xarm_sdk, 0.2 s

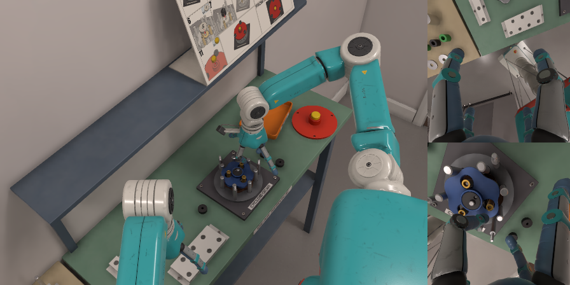R 348 -447 96, -1 0 -100, -58 -82 0, 40, tips 0 -29 123, 94 0 110, 0 25 122, -96 0 109. L 419 17 323, 0 0 -100, 0 -100 0, 126, tips 0 73 123, 73 0 123, 0 -73 123, -73 0 123. Camera 197 328 1100, 21 -61 -77, -96 -27 -5
right.set_servo_cartesian([348.3, -447.3, 96.0, 179.9, 0.5, -35.4])
right.set_gripper_position(272)
right.move_thumb(0.0, -29.1, 122.6)
right.move_index(94.0, 0.0, 110.5)
right.move_middle(0.0, 24.7, 122.2)
right.move_ring(-96.2, 0.0, 108.6)
left.set_servo_cartesian([418.5, 16.9, 322.5, 180.0, 0.1, 0.0])
left.set_gripper_position(850)
left.move_thumb(0.0, 72.7, 123.1)
left.move_index(72.8, 0.0, 123.1)
left.move_middle(0.0, -72.8, 123.1)
left.move_ring(-72.8, 0.0, 123.1)

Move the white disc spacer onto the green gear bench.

right.set_servo_cartesian([369.9, -413.2, 94.7, 179.8, 0.5, -38.4])
right.set_gripper_position(178)
right.move_thumb(0.0, -28.1, 122.6)
right.move_index(96.0, 0.0, 108.5)
right.move_middle(0.0, 23.7, 122.2)
right.move_ring(-95.2, 0.0, 108.6)
left.set_servo_cartesian([418.7, 17.0, 322.5, 180.0, 0.1, 0.0])
